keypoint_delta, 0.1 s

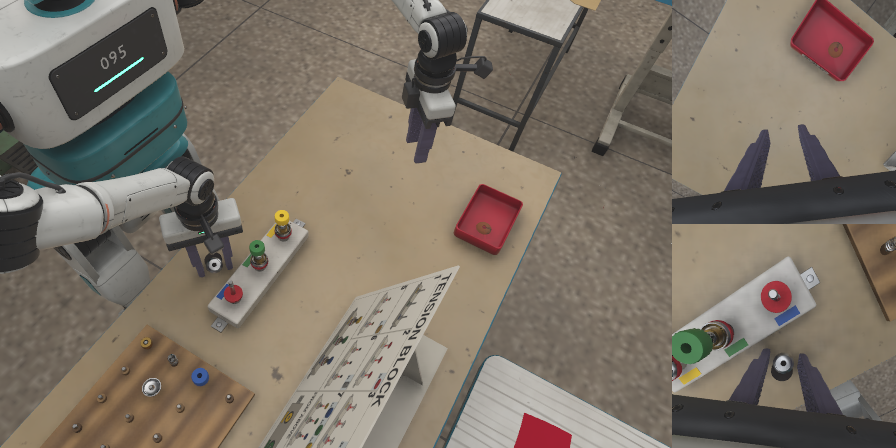R -205 906 515, 0 100 0, -95 0 -33, 43. L 187 786 725, 0 100 0, 21 0 -98, 44. Base. Camera 915, 3 83 56, 100 -3 0

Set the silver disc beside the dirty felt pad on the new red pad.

R500504500 L500500500 B500500500
